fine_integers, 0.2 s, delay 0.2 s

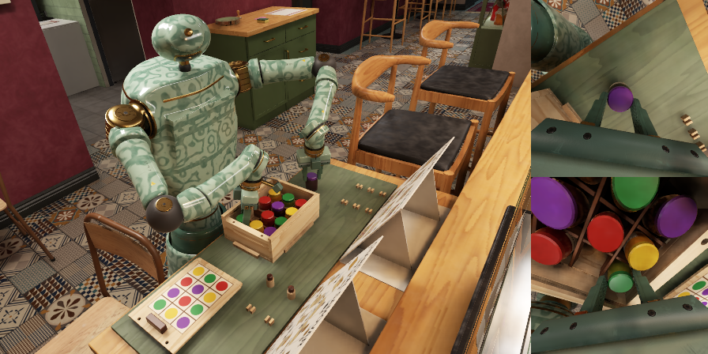R 368 -92 81, -15 -15 -98, 71 -71 0, 46. L 413 228 73, -15 14 -98, 70 71 0, 41. Base. Camera 1014 -724 813, -55 63 -55, 78 62 -7
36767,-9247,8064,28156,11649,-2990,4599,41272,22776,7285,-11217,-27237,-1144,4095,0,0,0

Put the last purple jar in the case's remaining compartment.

36916,-10111,12187,28319,11440,-2914,4199,40912,20681,12927,-11223,-27253,-1146,3098,-9,-19,-2
